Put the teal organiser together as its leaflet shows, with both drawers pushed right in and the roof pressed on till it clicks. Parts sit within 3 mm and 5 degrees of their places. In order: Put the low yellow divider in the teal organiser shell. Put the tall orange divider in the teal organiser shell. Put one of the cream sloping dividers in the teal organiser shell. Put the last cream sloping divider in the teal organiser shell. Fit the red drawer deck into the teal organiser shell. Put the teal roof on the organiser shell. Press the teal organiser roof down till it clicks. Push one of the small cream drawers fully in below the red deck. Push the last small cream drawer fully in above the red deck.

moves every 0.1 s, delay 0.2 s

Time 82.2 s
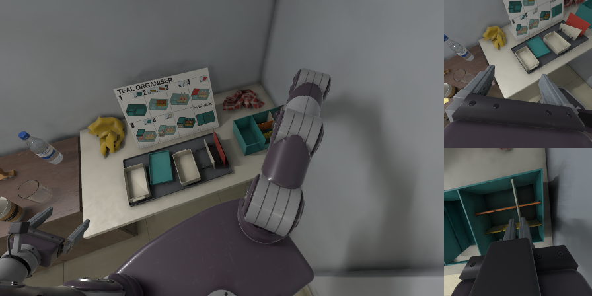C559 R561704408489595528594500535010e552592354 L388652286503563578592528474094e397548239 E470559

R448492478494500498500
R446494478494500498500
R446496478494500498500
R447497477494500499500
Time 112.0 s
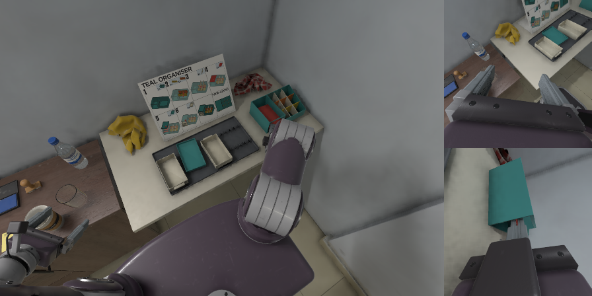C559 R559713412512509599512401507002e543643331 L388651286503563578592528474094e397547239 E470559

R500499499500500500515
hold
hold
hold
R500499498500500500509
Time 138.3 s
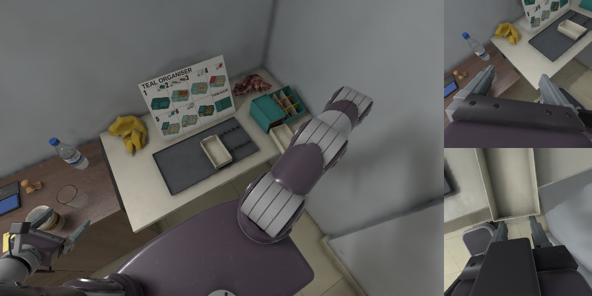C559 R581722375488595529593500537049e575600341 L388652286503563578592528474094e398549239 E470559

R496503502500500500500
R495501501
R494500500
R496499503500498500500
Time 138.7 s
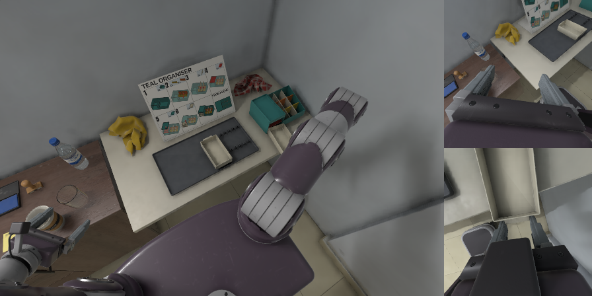C559 R580723376488595529593501537049e574602343 L388652286503563578592528474094e398549239 E470559

R498499505500497500500
R500499507500496500500
R502499507500496500500
R502499507501496500500
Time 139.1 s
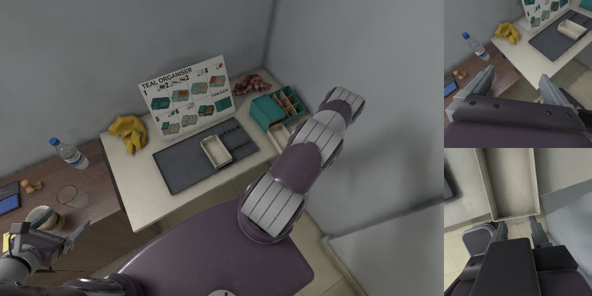C559 R579723378487595529592500540049e573602344 L388652286503563578592528474094e398549239 E470559

R502498507501496500500
R503498508501495500500
R504499508501495500500
R504499508501495500500
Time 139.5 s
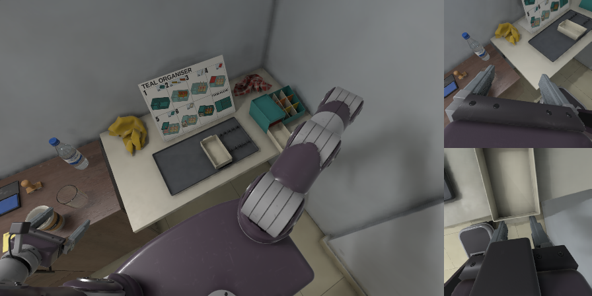C559 R580723382485595528589501546049e573604344 L388652286503563578592528474094e398549239 E470559

R503498507501496500500
R502498504
hold
hold
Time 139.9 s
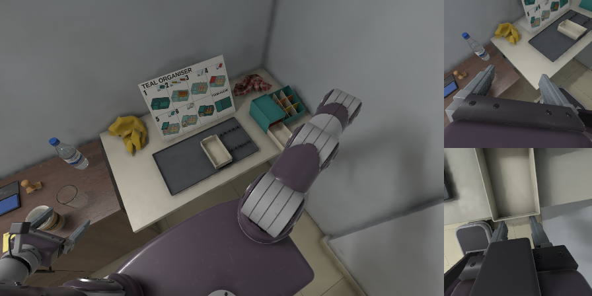C559 R581723385483595528586500551049e573605345 L388652286503563578592528474094e398549239 E470559

hold
hold
R495498507
R490498515
R487498520500499500500
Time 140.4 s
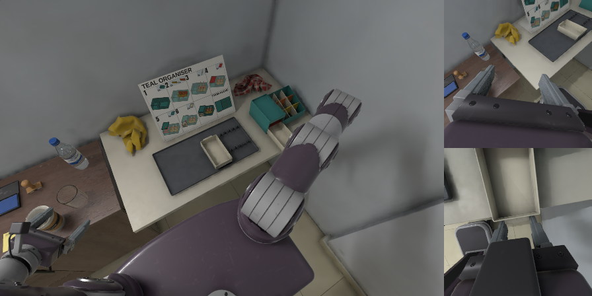C559 R581723386483594528586500551049e572605345 L388652286503563578592528474094e398549239 E470559

R487499521
R488499521
R488498520500500500514
R490498517500500500509
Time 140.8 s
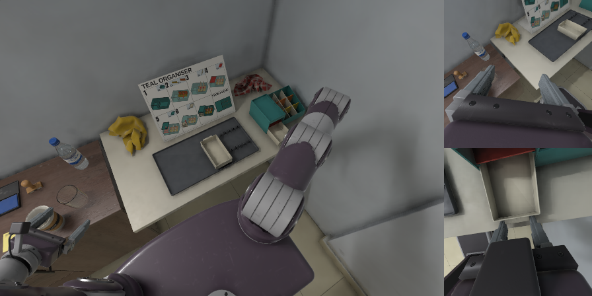C559 R576723394483595527586500551049e567608349 L388652286503563578592528474094e398549239 E470559

R490499515
R490499516
R489498519
R489498520
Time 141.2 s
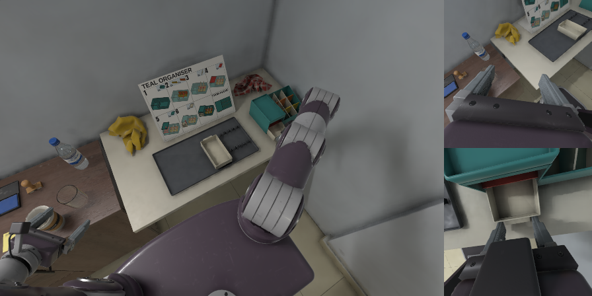C559 R571723402483595527586501551058e562610352 L388652286503563578592528474094e398549239 E470559

R489499519
R491499516501501500500
R493499511
R495498509
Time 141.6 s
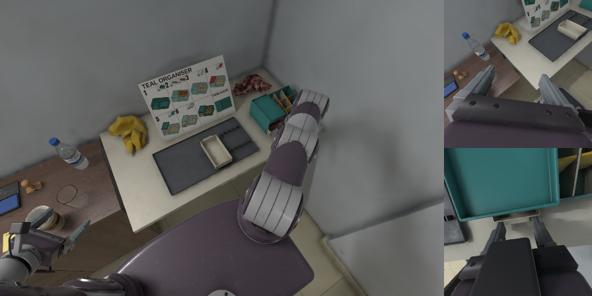C559 R567723409483595527586501551058e558614354 L388652286503563578592528474094e398549239 E470559

R495498507
hold
R499499500500500500500
R500499500
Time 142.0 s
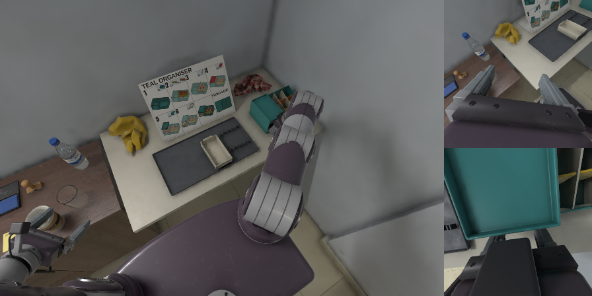C559 R565723413483595527586500551058e556616355 L388652286503563578592528474094e398549239 E470559

hold
R501498499
R504495491
R509490483
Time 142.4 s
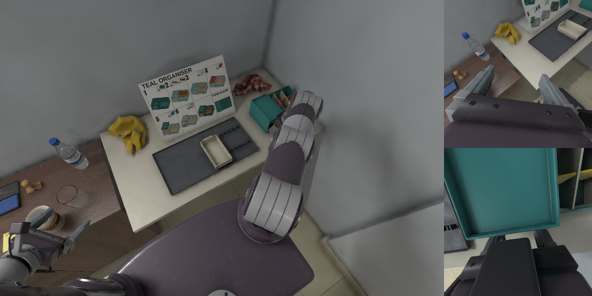C559 R565723413483595527586501551058e556616355 L388652286503563578592528474094e398549239 E470559

R511476479
R507464480
R493458484500500497500
R475460489501500495500
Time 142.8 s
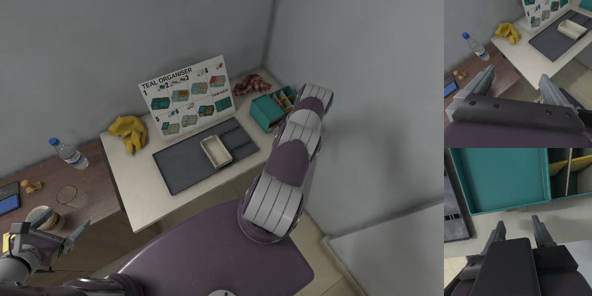C559 R569714406484595528586500551058e560603353 L388652286503563578592528474094e398549239 E470559

R461466494501501493500
R452474497501501493500
R448481498501501493500
R447485497502500494505
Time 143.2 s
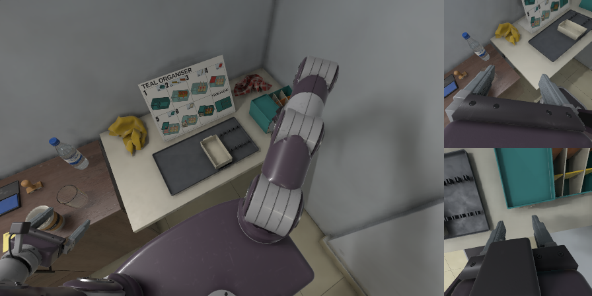C559 R556700404493595530586491549058e549584355 L388652286503563578592528474094e398549239 E470559

R446490496502500496500
R445493495501500498500
R444496496501500500500
R444500497501499502500
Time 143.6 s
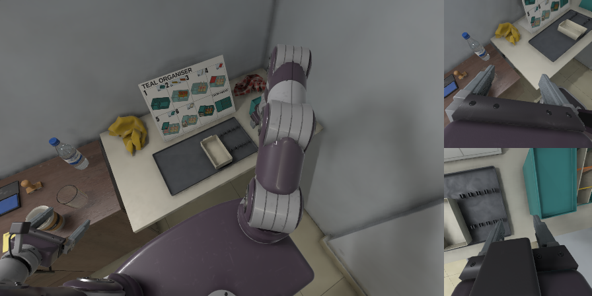C559 R533696403500594533586483548063e531578353 L388652286503563578592528474094e399549239 E470559

R444503498500499504500
R446505498499499504500
R455507498498499503505
R465507498498499503500
